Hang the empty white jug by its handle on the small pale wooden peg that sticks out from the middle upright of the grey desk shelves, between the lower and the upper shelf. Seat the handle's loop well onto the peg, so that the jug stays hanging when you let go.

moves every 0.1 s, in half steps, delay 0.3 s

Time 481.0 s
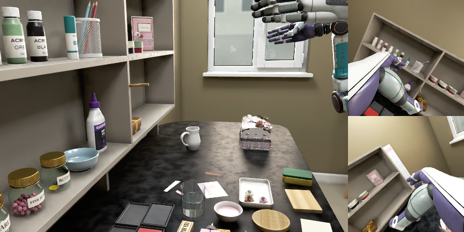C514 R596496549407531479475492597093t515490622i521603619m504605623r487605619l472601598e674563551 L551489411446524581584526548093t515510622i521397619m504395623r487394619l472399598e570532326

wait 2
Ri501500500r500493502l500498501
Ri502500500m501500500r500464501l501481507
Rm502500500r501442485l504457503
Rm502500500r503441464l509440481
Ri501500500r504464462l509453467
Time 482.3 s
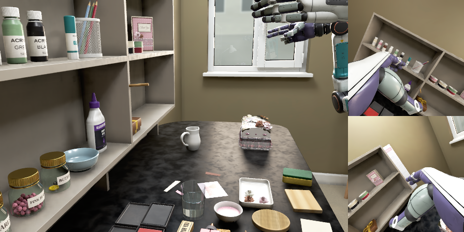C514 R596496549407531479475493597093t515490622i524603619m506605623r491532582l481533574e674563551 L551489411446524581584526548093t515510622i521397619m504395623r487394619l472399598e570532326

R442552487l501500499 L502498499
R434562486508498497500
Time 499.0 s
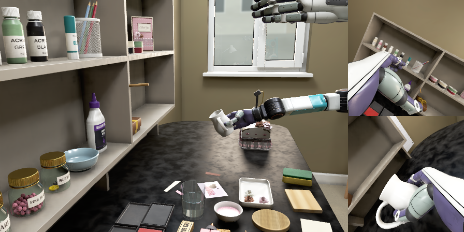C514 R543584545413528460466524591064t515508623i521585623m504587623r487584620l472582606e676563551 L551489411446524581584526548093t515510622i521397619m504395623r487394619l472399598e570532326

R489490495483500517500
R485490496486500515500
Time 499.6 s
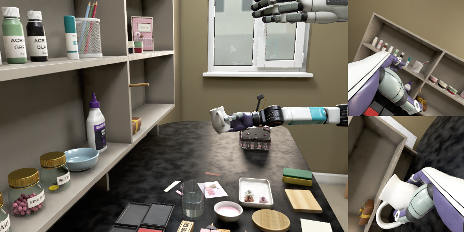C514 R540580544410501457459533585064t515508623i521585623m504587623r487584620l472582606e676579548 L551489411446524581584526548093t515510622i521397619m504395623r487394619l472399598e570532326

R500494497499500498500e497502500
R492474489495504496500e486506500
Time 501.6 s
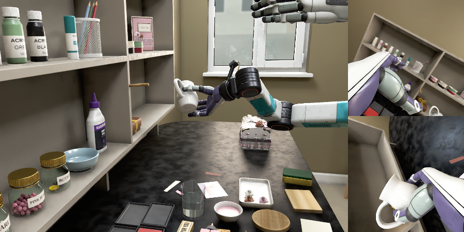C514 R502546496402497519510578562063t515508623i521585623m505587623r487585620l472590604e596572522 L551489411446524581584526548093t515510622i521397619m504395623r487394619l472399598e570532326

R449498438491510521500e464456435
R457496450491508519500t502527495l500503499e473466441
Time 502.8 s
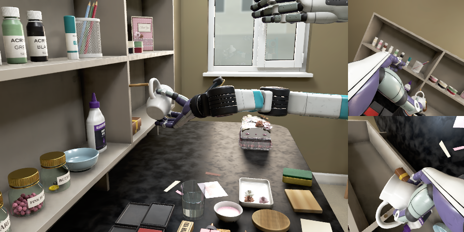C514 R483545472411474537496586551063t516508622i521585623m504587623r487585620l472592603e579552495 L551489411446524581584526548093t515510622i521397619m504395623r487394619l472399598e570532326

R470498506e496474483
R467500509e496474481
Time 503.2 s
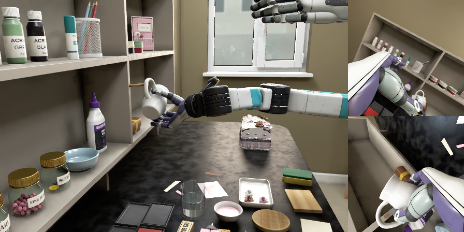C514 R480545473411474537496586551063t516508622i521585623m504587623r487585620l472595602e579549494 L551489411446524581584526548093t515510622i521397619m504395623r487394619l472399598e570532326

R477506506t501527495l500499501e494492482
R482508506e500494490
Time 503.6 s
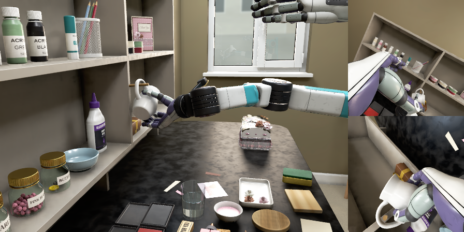C514 R472545475411474537496586551063t516508622i521585623m504587623r487585620l472596602e577545489 L551489411446524581584526548093t515510622i521397619m504395623r487394619l472399598e570532326

hold
R498502501
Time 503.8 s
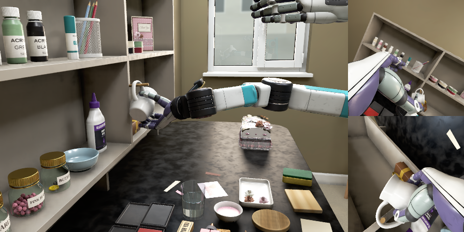C514 R470547476411474537496586551063t516508622i521585623m504587623r487585620l472594602e577545488 L551489411446524581584526548093t515510622i521397619m504395623r487394619l472399598e570532326

Rt500528495l500499501
Rt499521497i499488500m500493500r501497500
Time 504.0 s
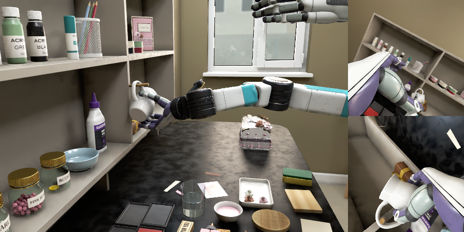C514 R470547476411474537496586551063t516508622i521585623m504587623r487584620l472594602e577544487 L551489411446524581584526548093t515510622i521397619m504395623r487394619l472399598e570532326

Rt500507500i500496500m500498500r500499500l501500500
Rt500499500i500501500m500501500r500501500l500501499
Rl500502499
Ri500501500m500501500r500502500
Rt499500500i500501500m500501500l500502499
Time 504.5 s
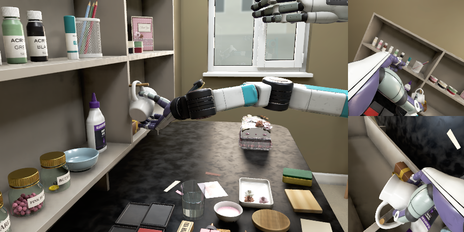C514 R470547476411474537496586551065t516506622i522585622m505587623r487584620l472594602e577544487 L551489411446524581584526548093t515510622i521397619m504395623r487394619l472399598e570532326

Rt500498500i500503500m500503500r500503500l500503499
R500500500t499495500i500507500m500507500r500507500l500505498
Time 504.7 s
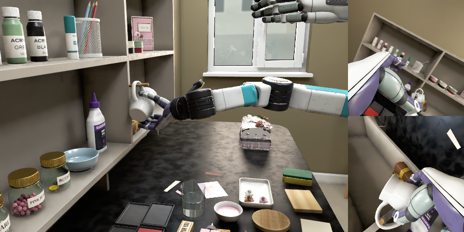C514 R469547476411474537496586551067t517505622i522587622m505588623r487585620l472595602e577544487 L551489411446524581584526548093t515510622i521397619m504395623r487394619l472399598e569532326

Rt499491499i500509498m500509500r500510500l500505497
Rt499491499i499509498m500511500
Rt499491500i499509498m500510500r500510500
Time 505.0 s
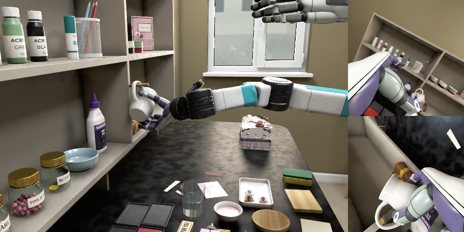C514 R469547476411475537496586551068t516505622i522587622m505589623r487586620l472596601e577544487 L551489411446524581584526548093t515510622i521397619m504395623r487394619l472399598e570532326

Rt500496500
Ri500503499m500502500r500506499
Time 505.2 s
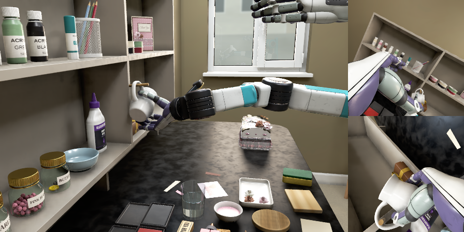C514 R469547476411475537496586551080t516500622i522594622m505595623r487593620l472600599e577544487 L551489411446524581584526548093t515510622i521397619m504395623r487394619l472399598e570532326

Rm500499500
hold
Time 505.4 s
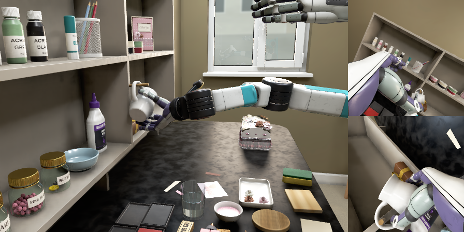C514 R469547476411475537496586551092t515494622i521599620m505602623r487598620l472601598e577544487 L551489411446524581584526548093t515510622i521397619m504395623r487394619l472399598e570532326

hold
R504498499
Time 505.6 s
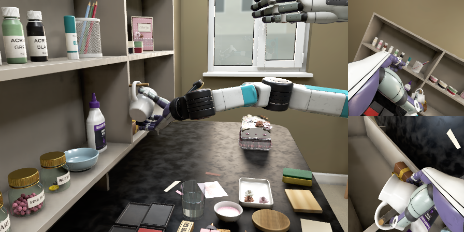C514 R469547476411475537496586551093t515492622i521602619m504604623r487603619l472602598e577544487 L551489411446524581584526548093t515510622i521397619m504395623r487394619l472399598e570532326

R515502494e504490509
R530504491e507478517
R547506486e511478526
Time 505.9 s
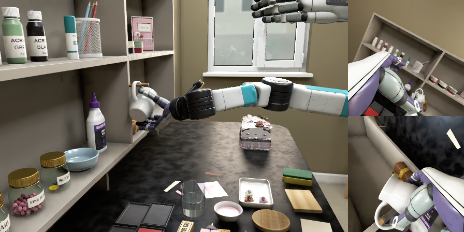C514 R469547476411475537496586551093t515492622i521602619m504603623r487604619l472602598e577544487 L551489411446524581584526548093t515510622i521397619m504395623r487394619l472399598e570532326

R560506484l500499500e512488533
R572506483500494500500l500499501e520474545
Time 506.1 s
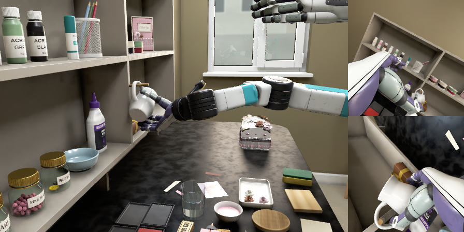C514 R471548475411474537496586551093t515492622i521602619m504603623r487604619l472602598e577544488 L551489411446524581584526548093t515510622i521397619m504395623r487394619l472399598e570532326

R580508487500488500500t500498500i500501500m499502500r501501500l499500500e527468555
R580502492500486500500r501502500l500501500e530472555
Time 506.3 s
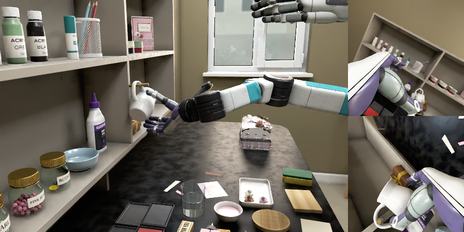C514 R475548474411474537496586551093t515492622i521602619m504603623r487604619l472602598e579541491 L551489411446524581584526548093t515510622i521397619m504395623r487394619l472399598e570532326

R571502493500486500500e527488552
R559506497500486500500i500501500e524494544
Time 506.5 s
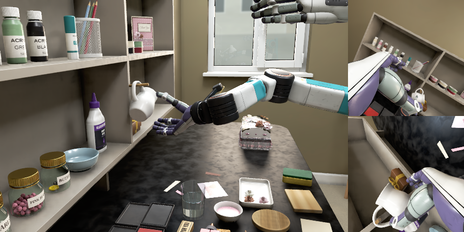C514 R485550472409474534494586551093t515492622i521602619m504603623r487604619l472601599e581539496 L551489411446524581584526548093t515510622i521397619m504395623r487394619l472399598e569532326

R550504501500488500500t500499500e522496538
R541500503500492500500
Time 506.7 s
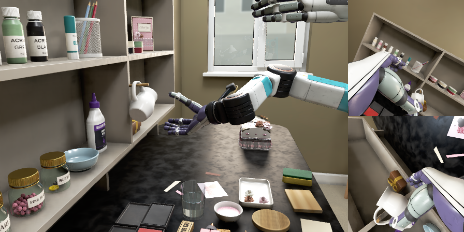C514 R492550471408474530492586550093t515491622i521603619m504604623r488605619l471601599e584535502 L551489411446524581584526548093t515510622i521397619m504395623r487394619l472399598e570532326

R530502501500494500500
R514500500
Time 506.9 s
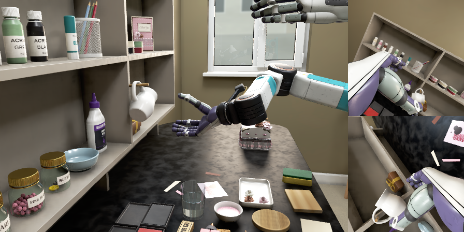C514 R499551470406474524489586550093t515491622i521603619m504605623r488606619l472602598e587535507 L551489411446524581584526548093t515510622i521397619m504395623r487394619l472399598e570532326

hold
R502498499
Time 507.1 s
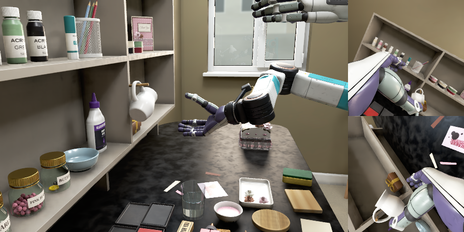C514 R503551470406475522488586549093t515490622i521603619m504605623r488606619l472602598e589535511 L551489411446524581584526548093t515510622i521397619m504395623r487394619l472399598e570531326

hold
hold
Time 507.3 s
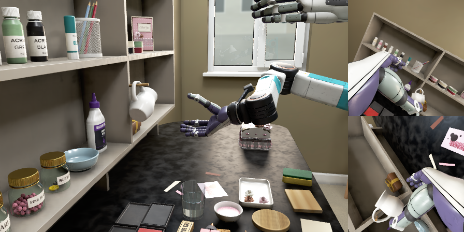C514 R505551470405475520487586549093t515490622i521603619m504605623r488606619l472602598e590535512 L551489411446524581584526548093t515510622i521397619m504395623r487394619l472399598e570531326

hold
hold
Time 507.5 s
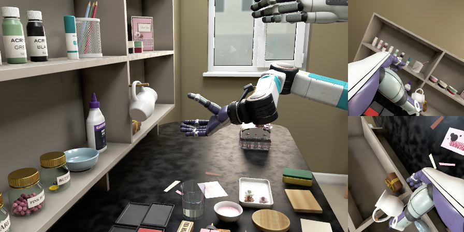C514 R505551470405474520487586549093t515490622i521603619m504605623r488606619l472602598e590535512 L551489411446524581584526548093t515510622i521397619m504395623r487394619l472399598e570531326

hold
hold
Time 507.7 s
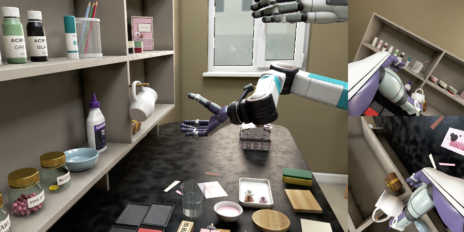C514 R505551470405474520487586549093t515490622i521603619m504605623r488606619l472602598e590535512 L551489411446524581584526548093t515510622i521397619m504395623r487394619l472399598e570531326

hold
hold
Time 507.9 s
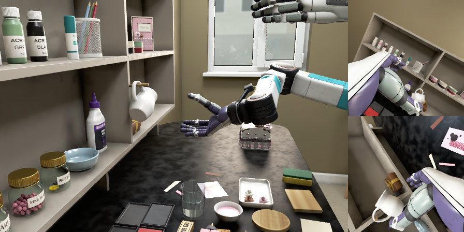C514 R505551470405474520487586549093t515490622i521603619m504605623r488606619l472602598e590535512 L551489411446524581584526548093t515510622i521397619m504395623r487394619l472399598e570531326

hold
hold
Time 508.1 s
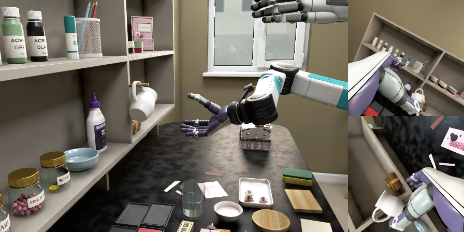C514 R505551470405474520487586549093t515490622i521603619m504605623r488606619l472602598e590535512 L551489411446524581584526548093t515510622i521397619m504395623r487394619l472399598e570531326

done
